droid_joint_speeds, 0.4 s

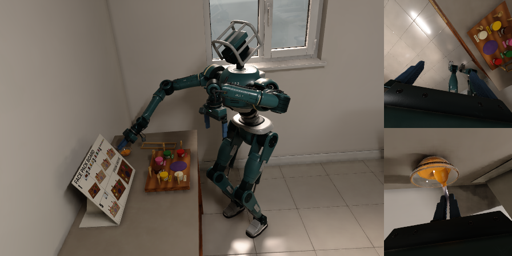R joints 83 38 -116 61 -147 24 -98, 727 -348 72, 81 -10 -57, 12 99 0, 8. L joints 116 52 -93 88 106 -108 39, 469 299 351, 0 0 -100, 0 -100 0, 110. Torso joints 375. Base. Camera 1215 1235 1017, -48 -74 -47, -81 59 -9

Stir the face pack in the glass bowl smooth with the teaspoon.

[0.01, 0.03, -0.08, -0.14, 0.14, -0.18, -0.12, 1.00, 0.00, 0.00, 0.00, 0.00, 0.00, 0.00, 0.00, 0.00, 0.000, 0.000, 0.000, 0.000]
